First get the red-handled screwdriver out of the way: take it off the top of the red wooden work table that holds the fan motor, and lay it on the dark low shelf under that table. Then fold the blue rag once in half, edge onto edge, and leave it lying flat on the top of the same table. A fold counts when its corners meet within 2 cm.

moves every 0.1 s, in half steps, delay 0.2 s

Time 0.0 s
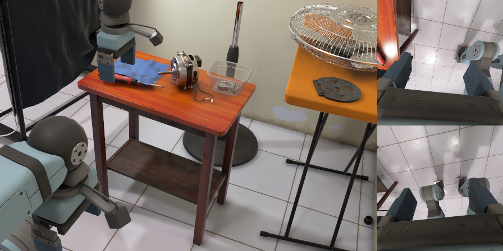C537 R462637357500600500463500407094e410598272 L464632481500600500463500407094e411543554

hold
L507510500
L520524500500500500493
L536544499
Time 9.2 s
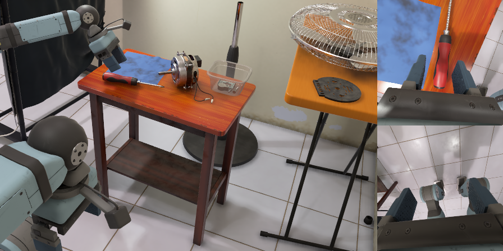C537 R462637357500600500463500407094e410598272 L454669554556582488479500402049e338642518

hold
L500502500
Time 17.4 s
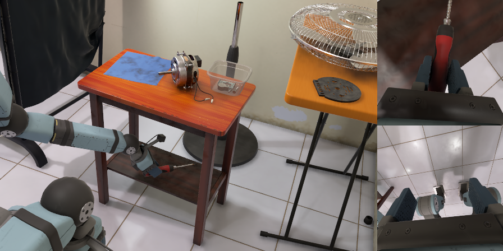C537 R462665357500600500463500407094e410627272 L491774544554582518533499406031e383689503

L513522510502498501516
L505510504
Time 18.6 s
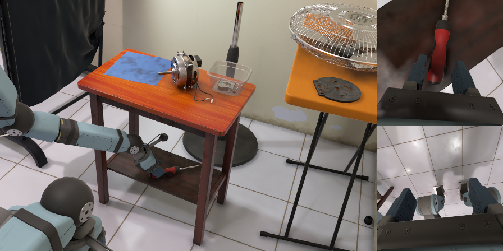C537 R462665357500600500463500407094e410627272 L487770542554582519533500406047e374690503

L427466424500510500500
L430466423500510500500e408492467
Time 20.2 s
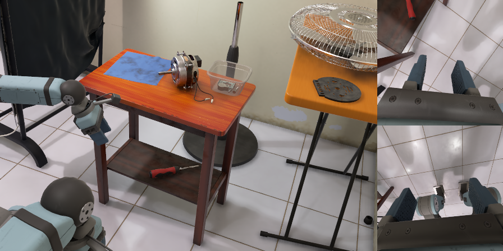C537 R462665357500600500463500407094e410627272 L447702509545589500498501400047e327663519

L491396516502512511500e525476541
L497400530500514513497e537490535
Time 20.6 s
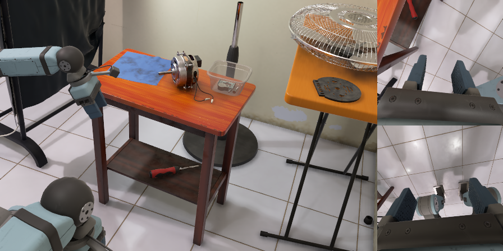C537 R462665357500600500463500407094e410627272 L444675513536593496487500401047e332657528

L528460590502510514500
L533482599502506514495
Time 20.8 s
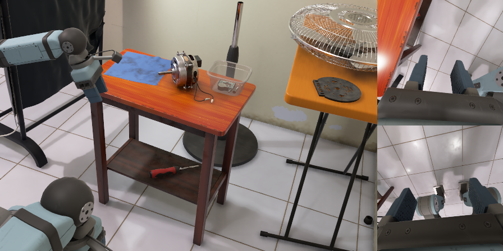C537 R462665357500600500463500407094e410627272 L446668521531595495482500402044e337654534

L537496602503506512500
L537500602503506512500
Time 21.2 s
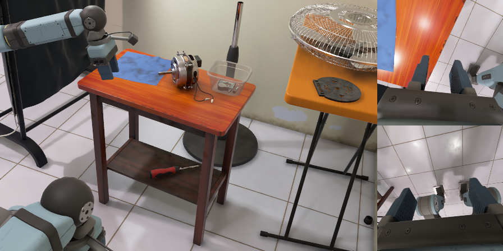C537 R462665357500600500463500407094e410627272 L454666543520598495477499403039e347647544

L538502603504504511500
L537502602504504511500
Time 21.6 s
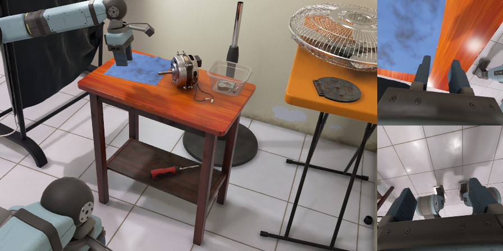C537 R462665357500600500463500407094e410627272 L461666563513599496474499403034e360640551

L538504603504506511500e567452527
L537508602504504511500e569458521
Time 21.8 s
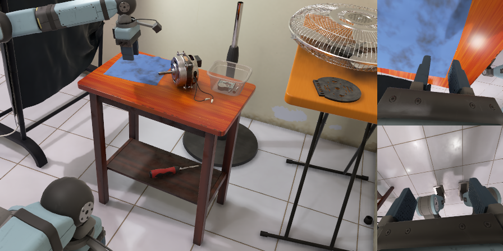C537 R462665357500600500463500407094e410627272 L466666577507600497471499404029e367635554

L533520597504502508500e569468514
L529530589504502505497e563470509
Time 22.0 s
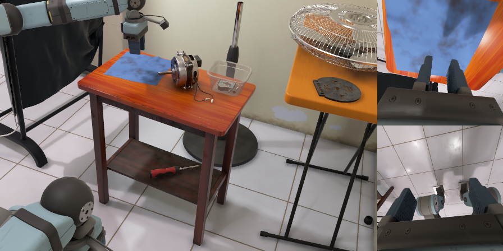C537 R462665357500600500463500407094e410627272 L469666586503600498470499405029e375630557

L522530568
L515524544
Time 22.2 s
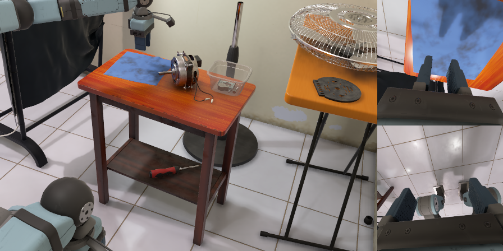C537 R462665357500600500463500407094e410627272 L473670598500600499469499405026e382626558

L508514523
hold
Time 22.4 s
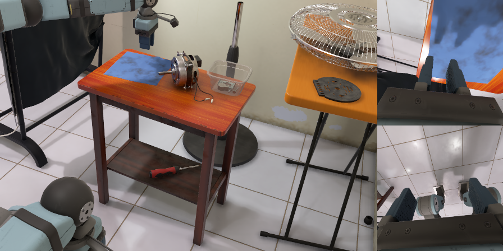C537 R462665357500600500463500407094e410627272 L475672602500600499469499405026e386625558

hold
hold
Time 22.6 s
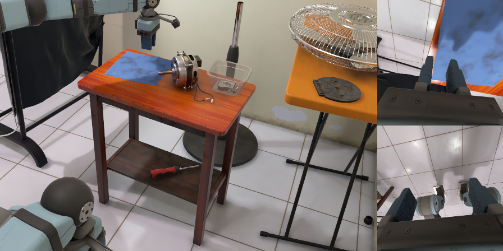C537 R462665357500600500463500407094e410627272 L475673604500600499469499405026e387625558

L502514501
L503528500
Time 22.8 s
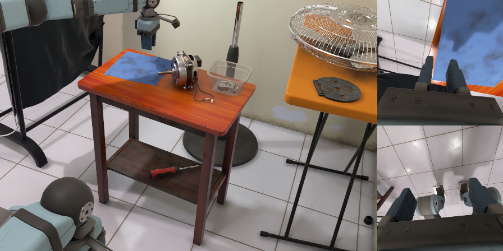C537 R462665357500600500463500407094e410627272 L475673604500600500469500405026e387625558

L503536500
L501538498
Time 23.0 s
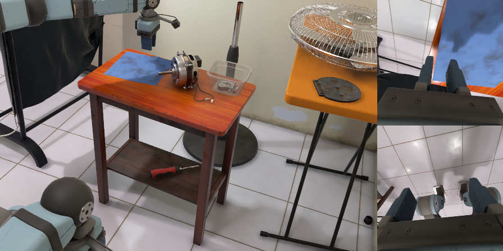C537 R462665357500600500463500407094e410627272 L475675604500600500469500405026e387626557

L500532500
L500524500
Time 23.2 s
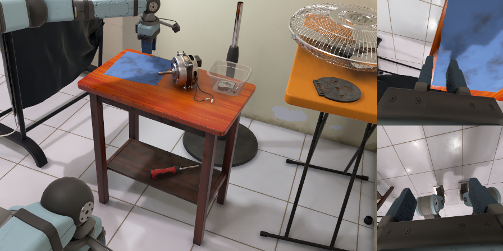C537 R462665357500600500463500407094e410627272 L476679604500600500469500405026e388627557

L500512500
hold
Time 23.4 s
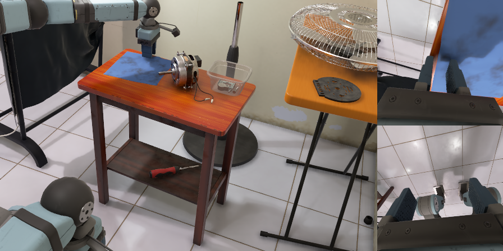C537 R462665357500600500463500407094e410627272 L476683604500600500469500405026e388628557

hold
L500506500500500500490
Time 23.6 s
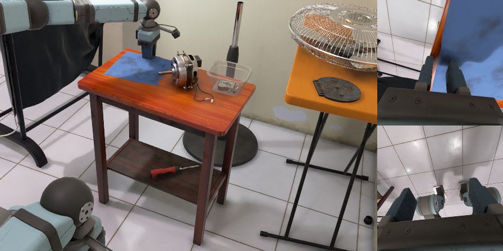C537 R462665357500600500463500407094e410627272 L476683604500600500469500405026e388628557

hold
hold
hold
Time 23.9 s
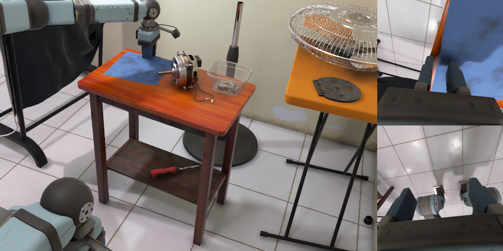C537 R462665357500600500463500407094e410627272 L476683604500600500469500405016e388628557

L499506502500500500492
L499506502500500500492
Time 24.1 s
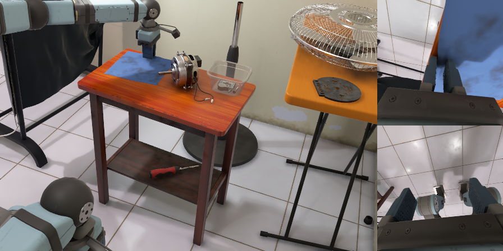C537 R462665357500600500463500407094e410627272 L476683604500600500469500405016e388628557

L499506502500500500495
hold
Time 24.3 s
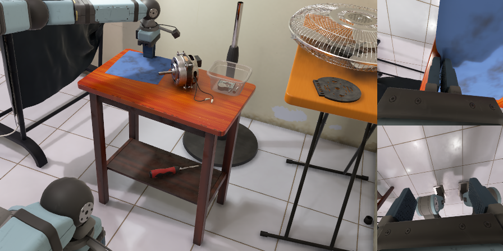C537 R462665357500600500463500407094e410627272 L476683604500600500469500405006e388628557

hold
hold
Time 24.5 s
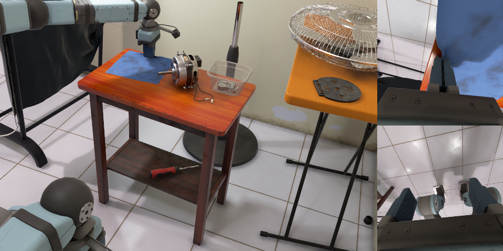C537 R462665357500600500463500407094e410627272 L476683604500600500469500405002e388628557

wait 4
L496494495510500497500
L496480489519500494500
L494470485527500490500e452518497
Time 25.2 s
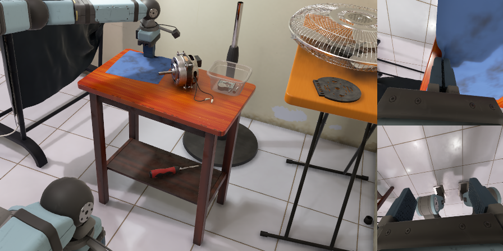C537 R462665357500600500463500407094e410627272 L476683604501600503469503405002e386628557

L494472481533500489500e448532489
L492486477540500487500e447548481
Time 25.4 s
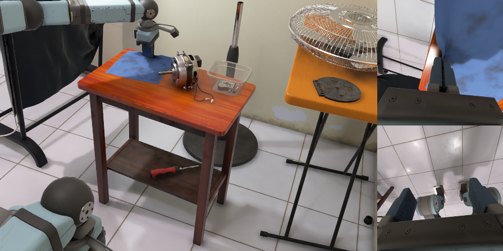C537 R462665357500600500463500407094e410627272 L475679602505599513469513406002e381630557

L492496474545500486500e445546480
L490504473544500485500
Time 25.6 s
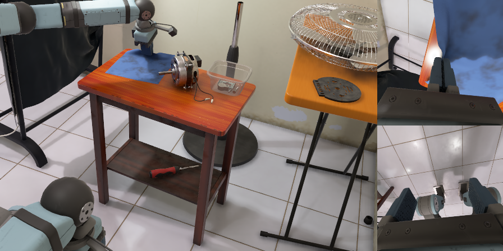C537 R462665357500600500463500407094e410627272 L474677600509596527470529409002e375635555

L490508473540500487500
L491510471533500489500
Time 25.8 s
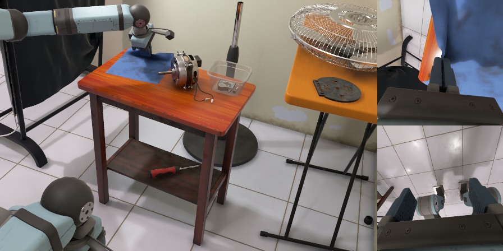C537 R462665357500600500463500407094e410627272 L473678596515587546473549417002e369638553

L489512467523500492500e471530481
L489508464514500495500e477544473
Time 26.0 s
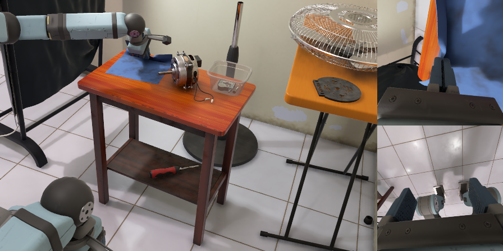C537 R462665357500600500463500407094e410627272 L472678593518582555474557422002e365640552

L487504460508500496500e481534479
L486502455503500500500
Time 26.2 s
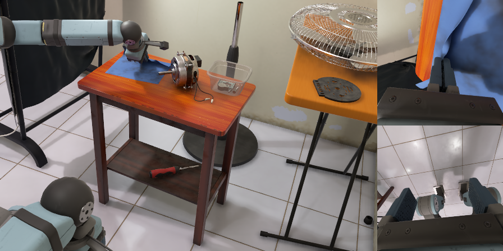C537 R462665357500600500463500407094e410627272 L471679588520578560476563426002e363645549

L482500450499500502500
L482500447496500502500
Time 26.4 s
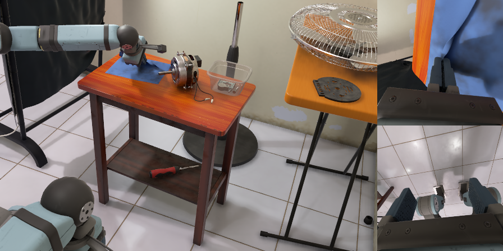C537 R462665357500600500463500407094e410627272 L469679583520577560476563426002e360647547

L482500447496500502500
L484504448
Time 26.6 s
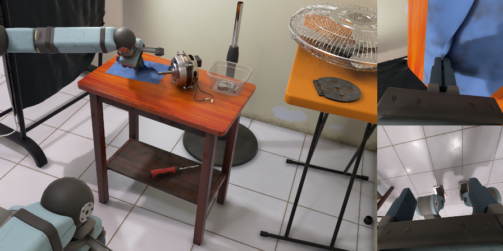C537 R462665357500600500463500407094e410627272 L467679578520578559476562426002e358647546

L484506451
L487506458
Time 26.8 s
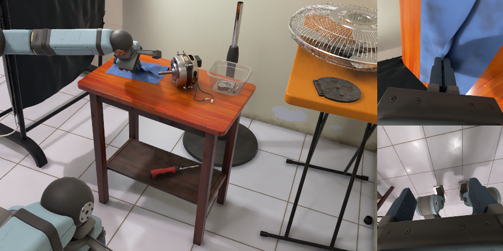C537 R462665357500600500463500407094e410627272 L465680572519579559475562425002e356649545

L489506467
L494504481
